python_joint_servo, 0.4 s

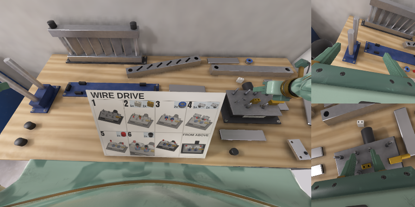R joints 32 83 -48 111 67 -53 -123, 470 -454 122, 55 -3 -83, -5 -100 0, 38. L joints 48 127 -79 128 -33 -8 -44, 346 544 261, 82 7 -57, 8 -100 0, 110. Torso joints 354. Base. Camera 125 3 573, 50 2 -87, 3 -100 0
right.servo_j([0.560, 1.453, -0.831, 1.939, 1.168, -0.918, -2.155])
right.gripper.move(0.038)
left.servo_j([0.842, 2.221, -1.381, 2.235, -0.580, -0.138, -0.761])
left.gripper.move(0.110)
torso.move(0.354)
base.move(0.000, 0.000, 0.000)

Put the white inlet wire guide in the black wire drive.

right.servo_j([0.758, 1.101, -0.808, 1.591, 1.200, -1.218, -2.129])
right.gripper.move(0.048)
left.servo_j([0.840, 2.220, -1.379, 2.234, -0.579, -0.139, -0.761])
